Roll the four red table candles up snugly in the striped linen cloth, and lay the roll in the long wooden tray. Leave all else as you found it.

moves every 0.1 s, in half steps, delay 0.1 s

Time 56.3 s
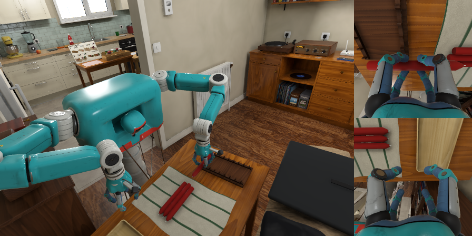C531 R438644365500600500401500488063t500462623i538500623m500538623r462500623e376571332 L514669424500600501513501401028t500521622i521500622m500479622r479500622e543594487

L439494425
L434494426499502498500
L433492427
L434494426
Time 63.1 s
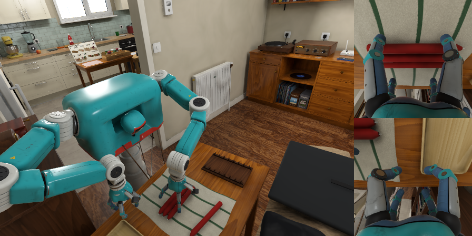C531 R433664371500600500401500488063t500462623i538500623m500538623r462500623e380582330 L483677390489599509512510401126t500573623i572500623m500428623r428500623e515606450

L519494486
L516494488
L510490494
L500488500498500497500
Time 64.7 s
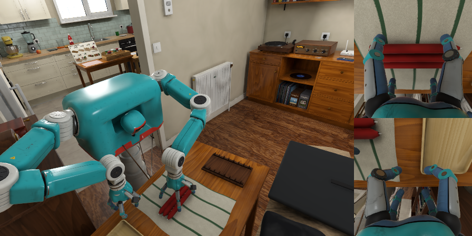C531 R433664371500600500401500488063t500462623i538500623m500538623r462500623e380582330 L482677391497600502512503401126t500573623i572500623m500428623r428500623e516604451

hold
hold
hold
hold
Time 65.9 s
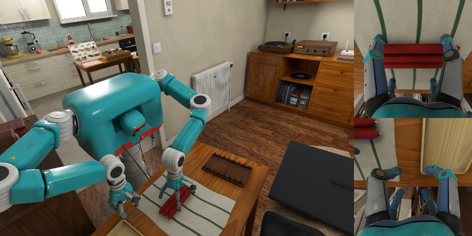C531 R433664371500600500401500488063t500462623i538500623m500538623r462500623e380582330 L482677391497600502512503401126t500573623i572500623m500428623r428500623e516604451

hold
hold
hold
hold
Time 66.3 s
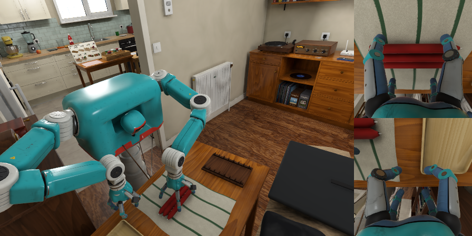C531 R433664371500600500401500488063t500462623i538500623m500538623r462500623e380582330 L482677391497600502512503401126t500573623i572500623m500428623r428500623e516604451

hold
hold
hold
hold
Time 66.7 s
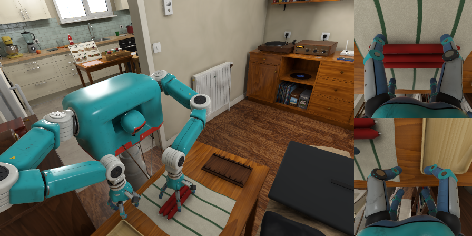C531 R433664371500600500401500488063t500462623i538500623m500538623r462500623e380582330 L482677391497600502512503401126t500573623i572500623m500428623r428500623e516604451

hold
hold
hold
hold
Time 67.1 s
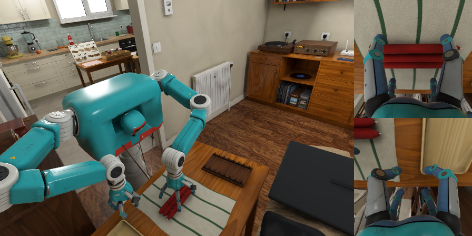C531 R433664371500600500401500488063t500462623i538500623m500538623r462500623e380582330 L482677391497600502512503401126t500573623i572500623m500428623r428500623e516604451

hold
hold
hold
hold
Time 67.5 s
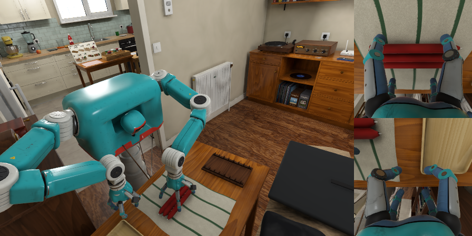C531 R433664371500600500401500488063t500462623i538500623m500538623r462500623e380582330 L482677391497600502512503401126t500573623i572500623m500428623r428500623e516604451

hold
hold
L511464517
L523432533
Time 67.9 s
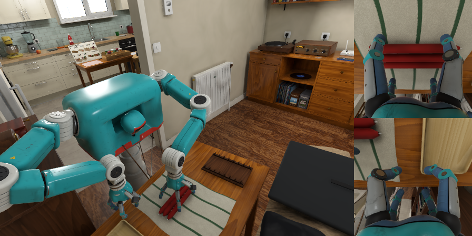C531 R433664371500600500401500488063t500462623i538500623m500538623r462500623e380582330 L482677391497600502512503401126t500573623i572500623m500428623r428500623e516604451

L533424541500496500500
L537434548500492500500
L546452558500484500500
L555470569502476499500
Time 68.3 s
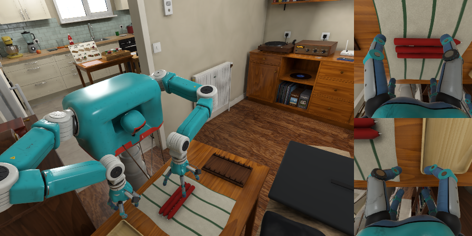C531 R433664371500600500401501488063t500462623i538500623m500538623r462500623e380582330 L489663399497600502515502401126t500573623i572500623m500428623r428500623e527595459

L563484578502470499500
L565492584502466499500
L566496586502466499500
L566496586500466500500
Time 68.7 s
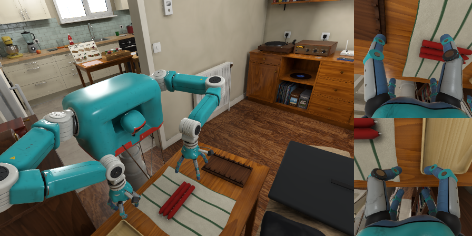C531 R433665371500600500401500488063t500462623i538500623m500538623r462500623e380582330 L502659415498600501536502407126t500573623i572500623m500428623r428500623e538591477

L564496583499464498500
L563496581501464497500
L564494583502464499500e514480593
L563494585502464499500
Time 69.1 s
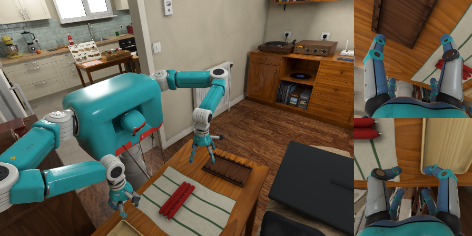C531 R433664371500600500401500488063t500462623i538500623m500538623r462500623e380582330 L515659432498600500557501418126t500573623i572500623m500428623r428500623e545589498

L563494585500466500500
L563496585499466498500
L565496584501466497500
L567498583502464499500
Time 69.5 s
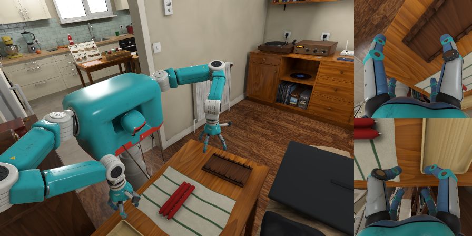C531 R433664371500600500401500488063t500462623i538500623m500538623r462500623e380582330 L530658450499600500577501436126t500573623i572500623m500428623r428500623e546584521

L567500583502464499500
L564504583500464500500
L561512582500464500500
L561522582501464497500e475486551
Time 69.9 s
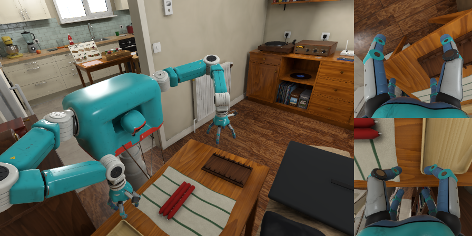C531 R433664371500600500401500488063t500462623i538500623m500538623r462500623e380582330 L546659471499600500593501463126t500573623i572500623m500428623r428500623e541581539

L562526579502464499500
L565524577500464500500
L563524578500464500500
L560522580500462500500
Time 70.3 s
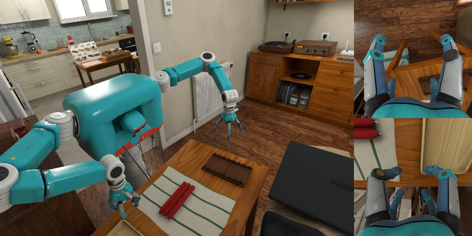C531 R433664371501600500401501488063t500462623i538500623m500538623r462500623e380582330 L560665488499600501599501490126t500573623i572500623m500428623r428500623e536579549

L558522581499462498500
L555522576499466498500
L532512546502480499500
L510500515
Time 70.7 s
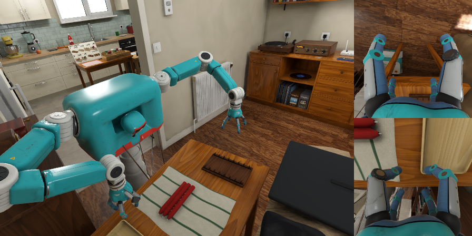C531 R433664371501600500401501488063t500462623i538500623m500538623r462500623e380582330 L573671506499600500598501518126t500573623i572500623m500428623r428500623e533580553

hold
hold
L491472470500516500500
L482444441498530501500
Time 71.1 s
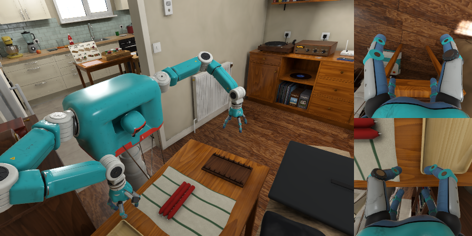C531 R433664371500600500401501488063t500462623i538500623m500538623r462500623e380582330 L574671508500600501598500520126t500573623i572500623m500428623r428500623e533580554

L479434428499536498500
L479436428500536500500
L479438428500536500500e516486469
L479440426500536500500
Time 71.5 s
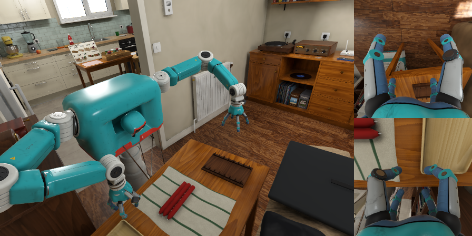C531 R433664371500600500401500488063t500462623i538500623m500538623r462500623e380582330 L570659493500600500600500495126t500573623i572500623m500428623r428500623e535578550

L477442422499536498500
L477448422499536498500
L477460418500534496500
L477474411498532494500
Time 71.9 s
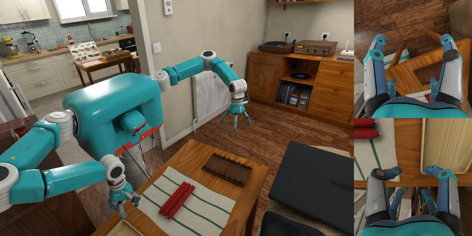C531 R433665371500600500401500488063t500462623i538500623m500538623r462500623e380582330 L566647476501600500595499468126t500573623i572500623m500428623r428500623e539576542

L479484407499532491500
L481488406498532489500
L478490401497530488500
L476490397497530488500
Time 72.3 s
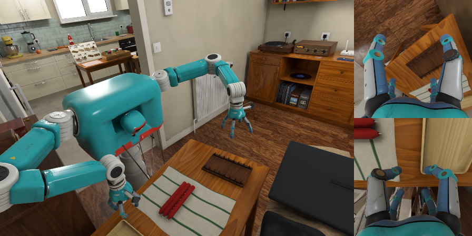C531 R433664371500600500401500488063t500462623i538500623m500538623r462500623e380582330 L562644459506600499585494448126t500573623i572500623m500428623r428500623e544578527

L476492397499532487500e507502410
L476492397499532487500
L474490398498530489500
L475490400498530489500
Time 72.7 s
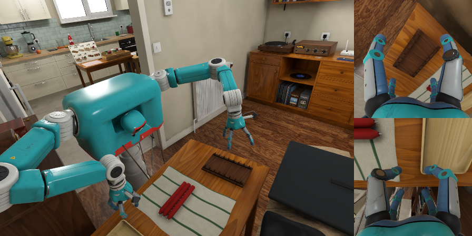C531 R433664371501600500401501488063t500462623i538500623m500538623r462500623e380582330 L557642433516599495567485428126t500573623i572500623m500428623r428500623e546579507

L475490400497532488500
L478492401497532488500
L479492402497532488500
L477492403497532488500
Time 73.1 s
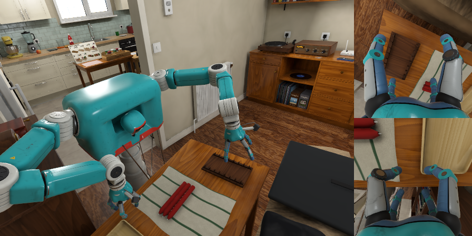C531 R433664371500600500401500488063t500462623i538500623m500538623r462500623e380582330 L552641413521597490549480415126t500573623i572500623m500428623r428500623e543581488

L475488404497530488500
L473486404497530488500
L475488400497532488500
L478494405497530488500
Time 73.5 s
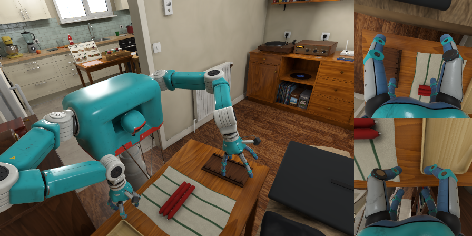C531 R433664371500600500401500488063t500462623i538500623m500538623r462500623e380582330 L547639388527595482523475406126t500573623i572500623m500428623r428500623e535582470

L484496441497518492500
hold
hold
L499498503
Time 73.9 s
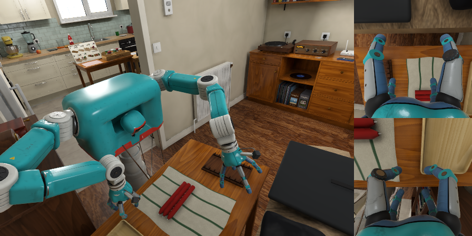C531 R433664371500600500401500488063t500462623i538500623m500538623r462500623e380582330 L544639374529593477508474404126t500573623i572500623m500428623r428500623e527584459

R502490499 L498494504500500500500t500495500i496500500m500504500r504500500
R517458489500502500500 L487464520505502504500i495500500m500505500r505500500
R531424478498504501500 L478432540508502509500t500495501i495500500m500508500r508500500
R540408473498504501500 L472418546509502511500t500496500i496500499m500504499r503500499
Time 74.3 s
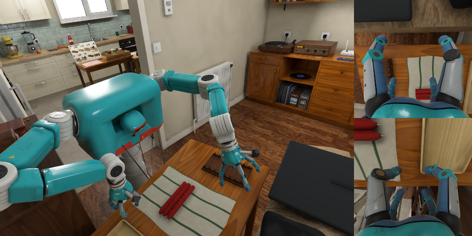C531 R435661370501600500401501489063t500462623i538500623m500538623r462500623e380579331 L543636376528593478508475404124t500569623i569500623m500431624r431500624e528582461

R543406471500504500500e507448512 L471420544509502511500t500492500i492500500m500507500r506500499
R544404472500506500500 L473420543509502511500t500490500i490500500m500504500
R543402475500506500500 L472420546510502512500t500491500m500508500r508500500
R542402483500504500500 L470416547510502512500t500493500m500511500r511500500
